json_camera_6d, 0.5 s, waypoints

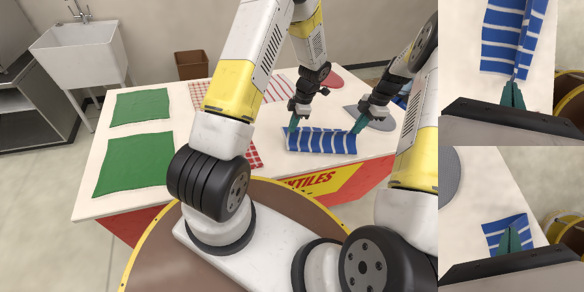R 583 -68 802, 0 67 74, -8 74 -67, 2. L 312 -76 811, 0 67 74, -8 74 -67, 2. Camera 650, 0 -67 -75
{"right": {"position": [0.583, -0.068, 0.802], "rotation": [0.997, 0.061, -0.054, -0.082, 0.742, -0.666], "gripper": 0.002}, "left": {"position": [0.312, -0.076, 0.811], "rotation": [0.997, 0.057, -0.051, -0.076, 0.739, -0.670], "gripper": 0.002}}

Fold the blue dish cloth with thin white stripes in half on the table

{"right": {"position": [0.591, -0.077, 0.895], "rotation": [0.997, 0.060, -0.055, -0.081, 0.747, -0.660], "gripper": 0.002}, "left": {"position": [0.319, -0.084, 0.903], "rotation": [0.996, 0.063, -0.056, -0.084, 0.743, -0.664], "gripper": 0.002}}
